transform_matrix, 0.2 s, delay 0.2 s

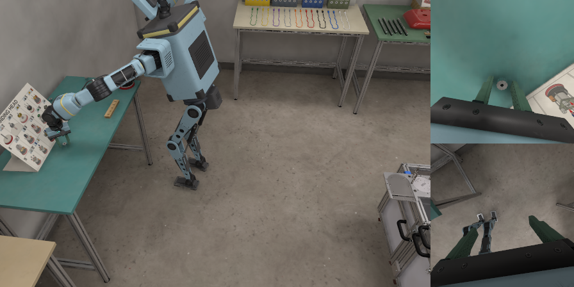R 330 -332 992, 0 1 -100, 0 -100 -1, 110. L 429 671 839, 0 1 -100, 65 76 0, 38. Base. Camera -827 1626 2107, 25 -67 -70, -94 -34 -2
right matrix: 1.000 0.000 -0.005 0.330 0.000 -1.000 0.011 -0.332 -0.005 -0.011 -1.000 0.992; gripper: 0.110
left matrix: -0.764 0.646 -0.003 0.429 0.646 0.764 0.007 0.671 0.007 0.004 -1.000 0.839; gripper: 0.038
base: 0.000 0.000 0.000

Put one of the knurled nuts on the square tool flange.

right matrix: 1.000 0.000 -0.005 0.330 0.000 -1.000 0.012 -0.332 -0.005 -0.012 -1.000 0.992
left matrix: -0.764 0.645 -0.005 0.430 0.645 0.764 0.004 0.671 0.006 -0.001 -1.000 0.839; gripper: 0.000
